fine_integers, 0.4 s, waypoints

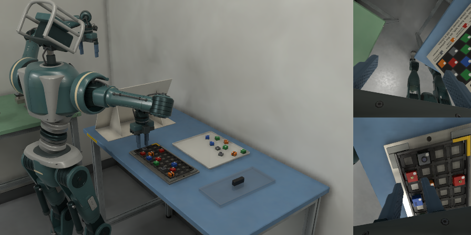R 272 -296 71, 0 1 -100, 94 -33 0, 32. L 479 250 408, 0 0 -100, 0 -100 0, 110. Base. Camera -972 -1333 910, 76 51 -40, 56 -83 0
27164,-29560,7071,-25573,-18100,-73,3209,47936,25048,40758,31415,12,7,11000,0,0,0

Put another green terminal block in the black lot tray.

27168,-29566,7056,-25583,-18086,-79,3209,47930,25050,40764,31415,11,11,11000,-628,-1126,249
